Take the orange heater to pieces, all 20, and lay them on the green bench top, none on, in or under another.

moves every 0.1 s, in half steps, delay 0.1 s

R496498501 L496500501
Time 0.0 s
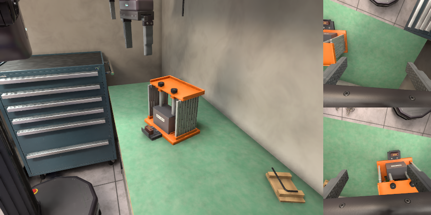C527 R483527396500600500446500584110e415445361 L450513500500600500446500584110e373445511

R496504501 L496504501
R497518500e506518505 L496518501e505522496
R497534500e505536504 L496534501e505538496
R496544501e507544502 L496546501e506548498
R496544501e507544502 L496546501e506546501
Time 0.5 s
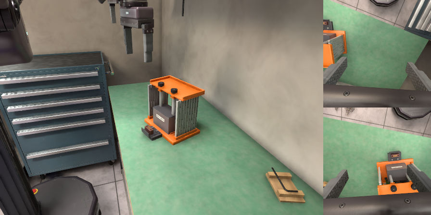C527 R483535396500600500446500584110e416451361 L450520500500600500446500584110e373452511

R496540501e505542504 L496542501e506544498
R496530501e504538505 L496532501e503540490
R496514501e502526509 L494516499e504530485
Le503516488
hold
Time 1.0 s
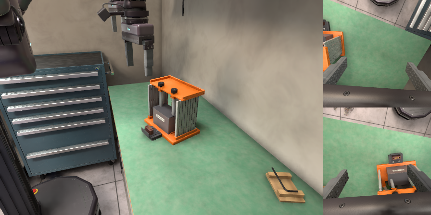C527 R483542396500600500446500584110e415459361 L450527500500600500446500584110e373459511

hold
hold
L492506509500514500460
L484514519500530500460e487492517
L474522532500552500460e475488531
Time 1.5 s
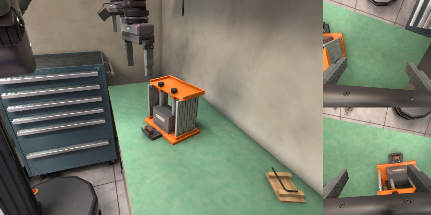C527 R483542396500600500446500584110e415459361 L449529501500600500456500590108e371458513

L465528543500572500460e471488539
R496498501 L461534551500584500460e468490541
L459536553500588500460e467490537
L461538551500590500467e468490531
L461538551500592500500e476500538
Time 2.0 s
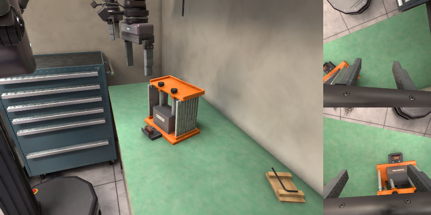C527 R483542396500600500446500584110e415459361 L440539515500600500532500595043e361454524

L461538551500592500500e483518555
L460538554500592500500e485528561
L460538554500592500500e485532561
L459538553500592500500e483532557
L459538553500594500500e482532553
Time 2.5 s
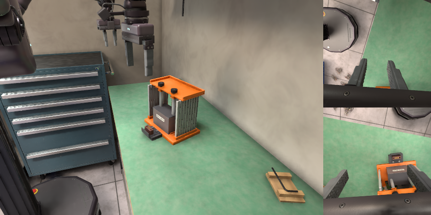C527 R483542396500600500446500584110e415459361 L430549529500600500593500536037e355461541

L459536553500594500500e481528544
L461536551500592500500e477526539
L461538551502592499500e477530539
L462536550502588499500e477530537
L465532546500580500500e480526530
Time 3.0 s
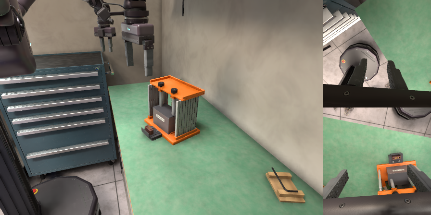C527 R483542396500600500446500584110e415459361 L420560544500600500587500451037e348468553

L473522535500558500500e487518520
L483514520500536500500e494514512
L490506507500518500500e502510506
L496500501
hold
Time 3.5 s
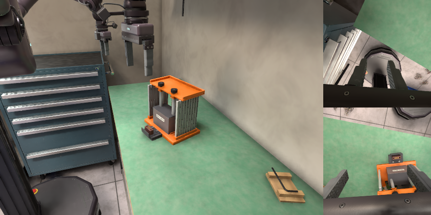C527 R483542396500600500446500584110e415459361 L417564549500600499568500426037e345472556

hold
hold
hold
L496498501
hold
hold
L496498501
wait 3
R496500498502502499500
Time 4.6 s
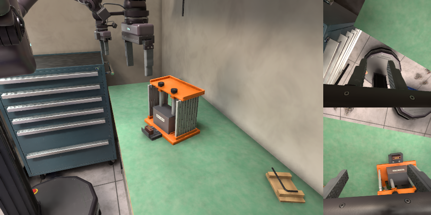C527 R483542396500600500446500584110e416459361 L416563549500600500568500427037e344471556

R496502495503504500500
R494502492506506501500
R494506489508508501500
R493510488510508500500
R492514486513510500500
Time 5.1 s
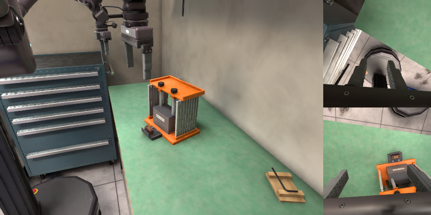C527 R482544394499600506451494587110e414463356 L416563549500600499568500427037e344471556

R490518487515512504500
R488522491516514505500
R488526497519514506500
R486532505522514506500
R485536514523514508500
